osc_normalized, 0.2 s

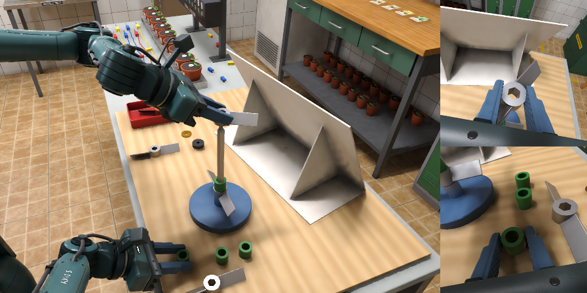R 475 52 31, 81 30 -50, 34 -94 0, 33. L 565 194 287, 78 24 -57, 30 -95 0, 29. Camera 525 -356 656, 5 77 -63, 100 -6 0

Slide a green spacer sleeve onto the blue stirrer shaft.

[0.000, 0.000, 0.000, 0.000, 0.000, 0.000, 1.00, -0.005, 0.001, -0.029, 0.000, 0.000, 0.000, 1.00]
